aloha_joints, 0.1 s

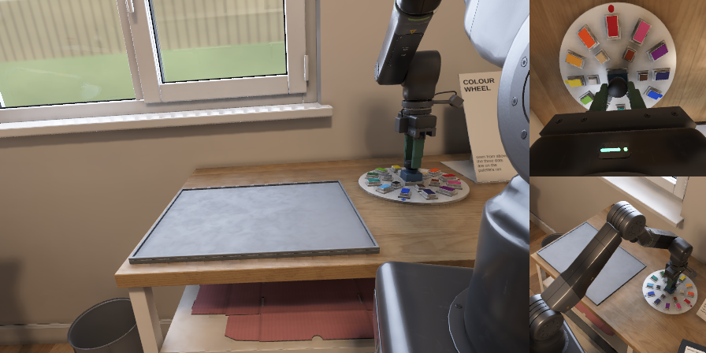R joints -7 62 64 0 54 83, 684 8 67, 0 0 -100, -97 -24 0, 35. Torso joints 473. Base. Camera -145 159 312, 91 27 -32, 26 -96 -7
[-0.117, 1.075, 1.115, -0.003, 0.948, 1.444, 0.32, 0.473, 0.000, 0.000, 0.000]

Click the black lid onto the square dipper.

[-0.117, 1.082, 1.117, -0.003, 0.940, 1.443, 0.22, 0.473, 0.000, 0.000, 0.000]
